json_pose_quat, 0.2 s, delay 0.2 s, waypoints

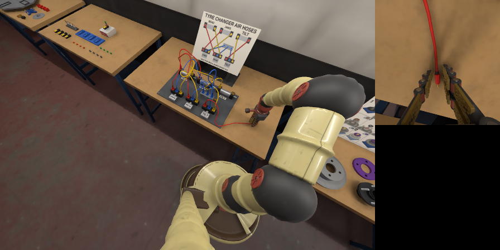R 515 -202 25, 2 -17 -99, 100 7 0, 25. Base. Camera 37 200 855, 41 8 -91, 18 -98 0
{"arm": {"position": [0.515, -0.202, 0.025], "rotation": [0.062, 0.680, 0.728, -0.055], "gripper": 0.025}, "base": [0.000, 0.000, 0.000]}

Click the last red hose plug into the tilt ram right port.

{"arm": {"position": [0.515, -0.202, 0.023]}}
